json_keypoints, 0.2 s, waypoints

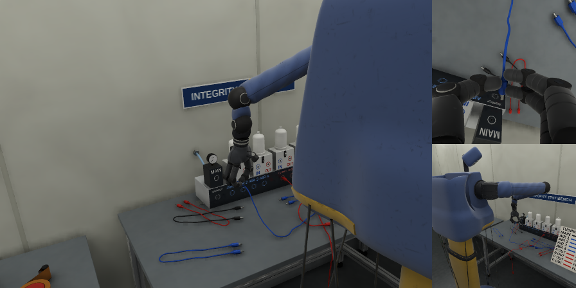R 682 -71 173, 12 2 -99, -17 99 0, 3, tips 0 -15 160, 15 8 161, -15 13 161. Base. Camera -361 719 799, 79 -52 -32, -57 -82 -6
{"arm": {"points": [667.5, -73.9, 292.2, 683.9, -82.8, 173.1, 679.9, -60.0, 173.1], "thumb": [0.0, -14.9, 159.7], "index": [15.2, 8.5, 161.0], "middle": [-15.2, 13.0, 161.0]}, "base": [0.0, 0.0, 0.000]}

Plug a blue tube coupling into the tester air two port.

{"arm": {"points": [684.1, -114.1, 259.1, 696.5, -122.8, 139.7, 694.8, -102.9, 139.7], "thumb": [0.0, 1.2, 149.7], "index": [15.2, -3.6, 153.0], "middle": [-15.2, -1.0, 153.0]}}
